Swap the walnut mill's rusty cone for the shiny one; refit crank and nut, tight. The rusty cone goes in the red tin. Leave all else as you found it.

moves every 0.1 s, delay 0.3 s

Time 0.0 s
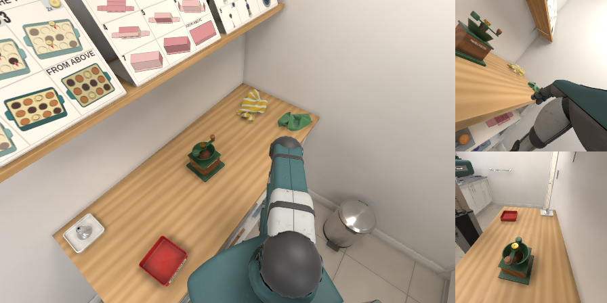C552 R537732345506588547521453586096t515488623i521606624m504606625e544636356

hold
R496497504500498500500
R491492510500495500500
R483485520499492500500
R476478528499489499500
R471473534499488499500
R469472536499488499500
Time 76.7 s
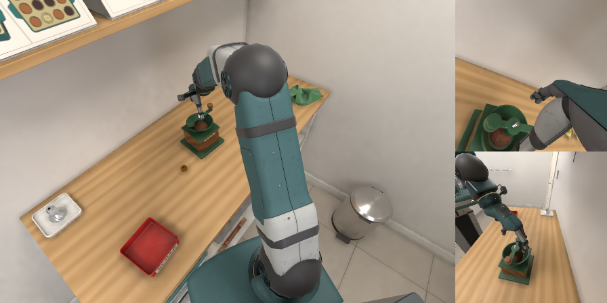C552 R470649423500600500466500594096t515488623i524605625m507606625e509552326

R500524500t500515501m500488500
R500524500t500510500m500488500
R500521500t500507499i500493499m500488500
R500517500t500511500i500490500m500488500
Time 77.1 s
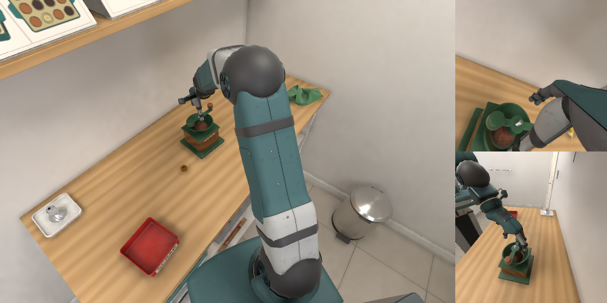C552 R470654423500600500466500594083t515499625i523594627m506598625e509553327

R500509500t500511500i500489500m500488500
R500503500t500504500i500490500m500495500
Rt500502500i500496500m500495500
R500500500t500503500i500495500m500495500
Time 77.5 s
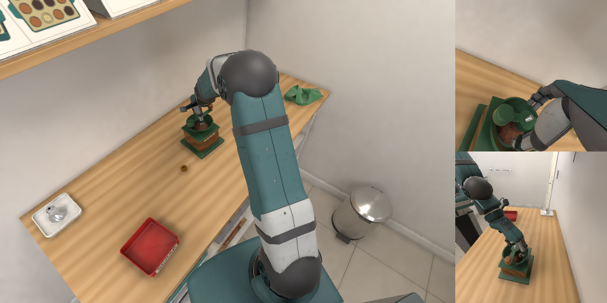C552 R470662423500600500466500594058t515511625i523584626m506583625e508556330

Ri500494500m500495500
Rt500504500m500495500
Rt500505500i500494500m500495500
Rt500505500i500494500m500495500
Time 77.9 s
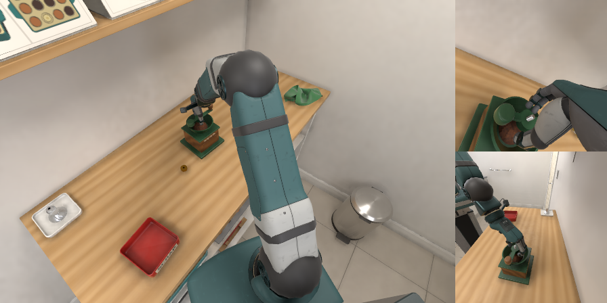C552 R470662423500600500466500594046t515515625i523576626m506576625e508557331

Rt500505500i500494500m500495500
Rt500505500i500498500m500495500
Rt500506500m500495500
Rt500502500i500497500m500499500
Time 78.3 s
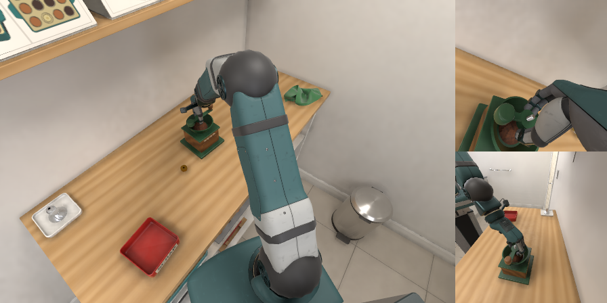C552 R470662423500600500466500594034t515521625i523569626m506570625e508557331

Rt501512497i499491498m500495498
Rt502524493i499486496m500489495
Rt503532488i498482494m499485493
hold
Rt504530489i497481494m499485494
hold
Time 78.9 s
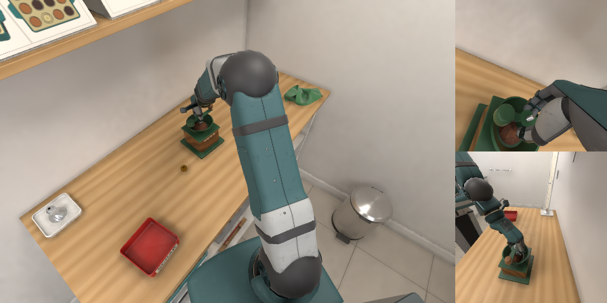C552 R470662423500600500466500594027t515524625i524567626m507566625e508557331

hold
hold
R500491500
R500483500
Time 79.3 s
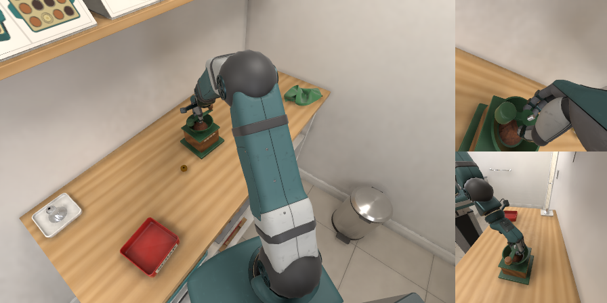C552 R470662423500600500466500594025t515526624i524566626m506566625e508557331

R501477500
R502476499
R505475498500501500500
R511476495500502500500
R527484488500504500500
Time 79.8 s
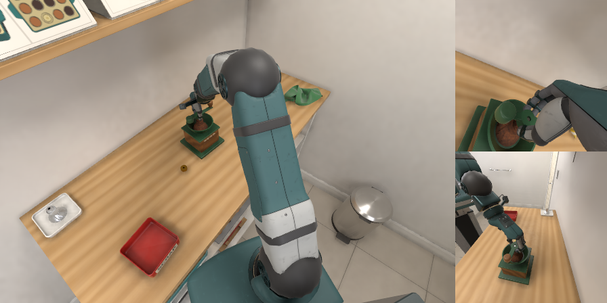C552 R470657423500600500466500594025t515526624i524566626m506565625e508555329

R542494482500506500500
R550504479500508500500
R551511479500508500500
R548521480499508499500
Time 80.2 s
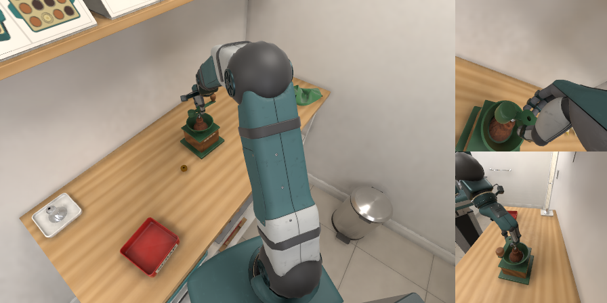C552 R475648421500600500468500595025t515526624i524566626m506565625e512549323

R544529482499507499500
R539537485500507500500
R533543488500506500500
R523550491500504500500
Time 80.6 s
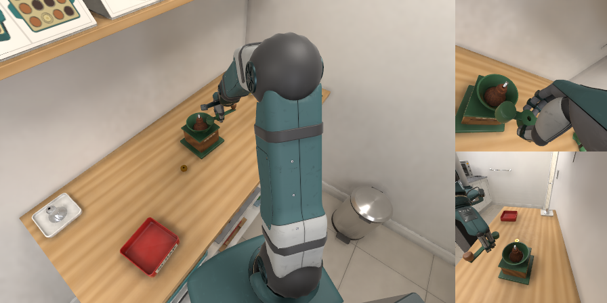C552 R494653412500600501479499598024t515526624i525566626m506565625e519544318

R514553495500502499500
R507554498
R503552500
R501543500500500500500
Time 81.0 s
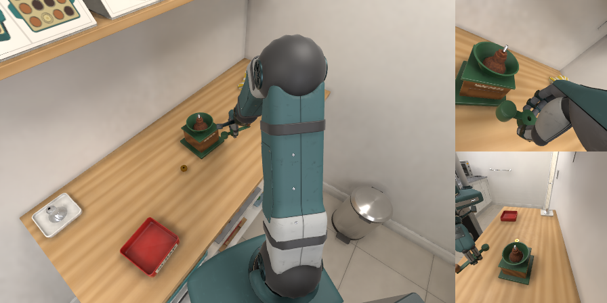C552 R507670407500600500487499599024t516526624i525565626m506565625e522548324

R500532500
R500521500
R500515499t502523493i497486495m500489496
R500508500t501508499i499495499m500496499
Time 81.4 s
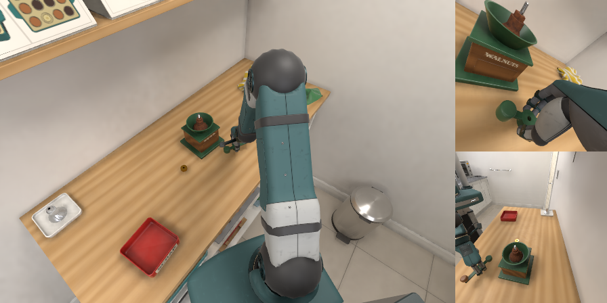C552 R509691406500600500488500599024t516526624i525565626m506565625e521560337

R500502500t500499500i500501500m500501500
Rt500497500i500503500m500503500
Rt500496499i500505500m500505500
Rt500488499i500515499m500515499
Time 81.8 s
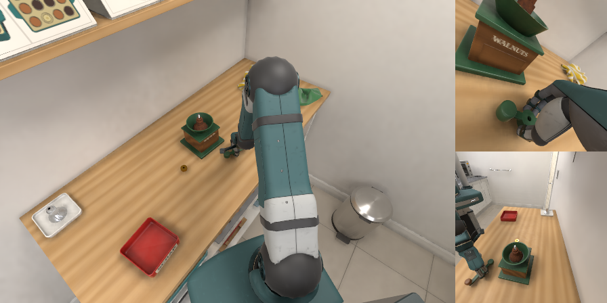C552 R509698406500600500488500599025t516526624i525565626m506566625e520565342

Rt500488500i499513499m501511500
Rt500494500i499507499
Rt500500501
R500497500t500502500i500499500
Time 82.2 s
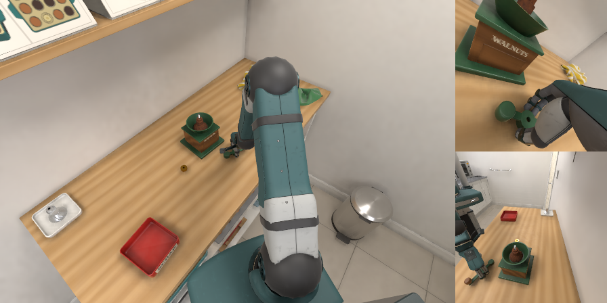C552 R509698406500600500488500599039t515519624i525573626m506573625e520565342

R500488500
R500477499501500500500
R501463498504500501500
R500454498509500501500
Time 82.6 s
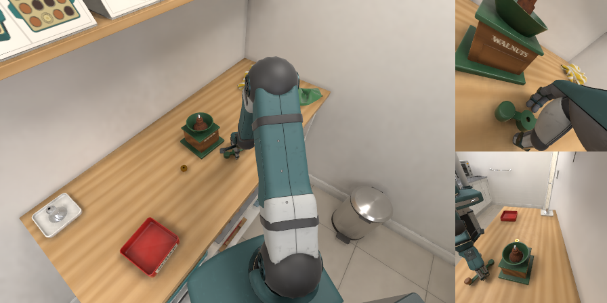C552 R509698406500600500488500599051t515514624i524580625m506579625e520565341

R500452498514500502500
R497454498517500502500t500499500i500501500m500501500
R492457501518499502500
R486459504517497502500t500497500i500502500m500503500
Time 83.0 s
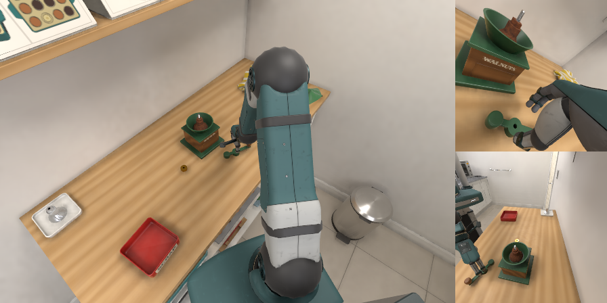C552 R509684406499600507488493599050t515514624i524580625m506579625e521556333

R477461508514495502500t500498500m500502500
R469463512508494502500t500497500i500503500m500503500
R462468517497493500500
R459475519488493498500t500498500i500502500m500502500
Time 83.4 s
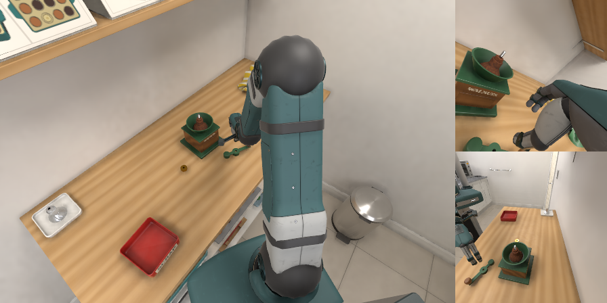C552 R506666407496595530487469594053t515513624i524581625m506581625e521547323

R460481520484493496500
R461488519484494496500t500499500
R459493519484494495500
R460497517485494496500
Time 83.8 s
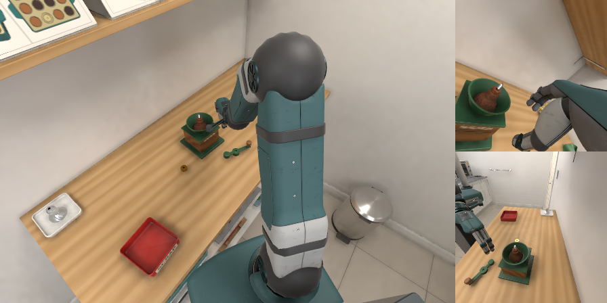C552 R492653414493595529478470593058t515511624i524583625m507584625e518544317

R466499514489495496500
R475500509493497498500
R487500504
R495500501500499500500
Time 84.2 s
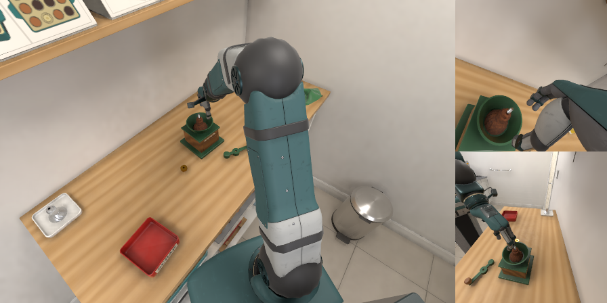C552 R476649421498600506469493595059t515510624i524584625m507584625e513548322

hold
R500500500
R500502500t500502500i500499500m500499500
R501509500t500510500i499495500m500496500
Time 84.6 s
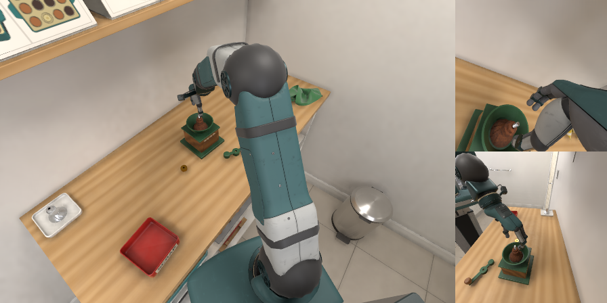C552 R470649423500600500466500594059t515510624i524584625m507584625e509552326

R501517500t500506500i500494500m500495500
R500523501m500495500
R500526500t500503500m500498500
R500525500t500499500m500499500
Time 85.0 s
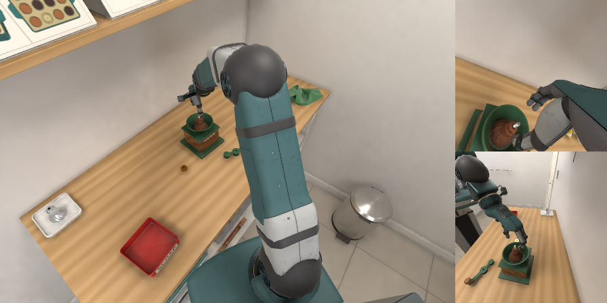C552 R470651423500600500465500594055t515513624i524582625m507583625e509552326

R500522500t500504500i500497500m500497500
R500518500t499500500i500499500m500499500
R500514500t500506499i500497500m500497499
Rt500500501i500499500m500499500
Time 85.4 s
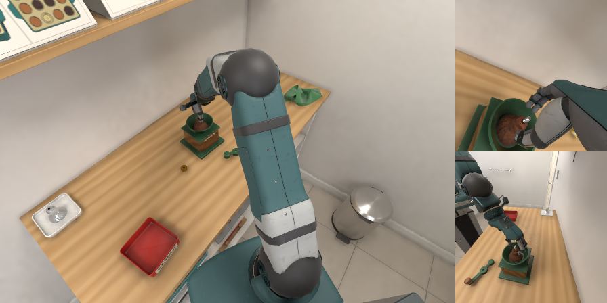C552 R470661423500600500465500594046t515517624i524578625m506579625e508556330

Rt501506500i499497500m500497500
Rt500501500i500498500m500499500
Rt500505499i500496500m500496500
Rt500504500i500496500m500496500
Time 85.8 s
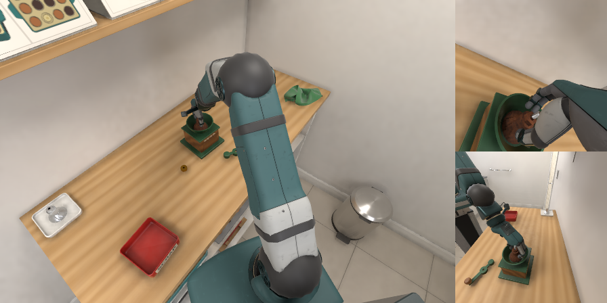C552 R470666423500600500465500594040t515520624i524575625m506576625e507559332

Ri500496500m500496500
Rt500498500i500496500m500496500
Ri500496500m500496500
Ri500496500m500496500
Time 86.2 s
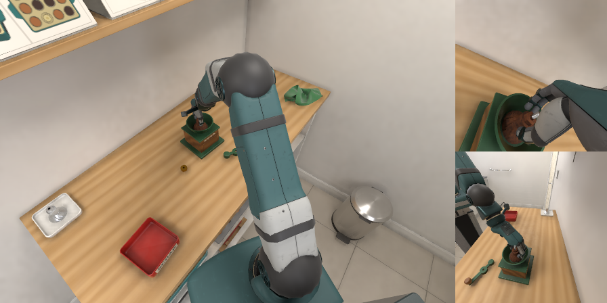C552 R470666423500600500465500594033t515524624i524571625m506572625e507559332

Ri500496500m500496500
Ri500496500m500496500
Ri500501500m500496500
Ri500499500m500501500
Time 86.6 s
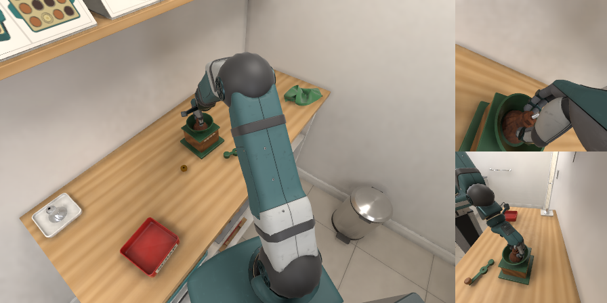C552 R470666423500600500465500594029t515523624i524566625m506567625e507559332

Rt500508499i499496499m500498499
Rt501517496i499492498m500493497
Rt502524493i498488496m499489495
Rt502523493i498488496m499489495
Ri498487496m499488496
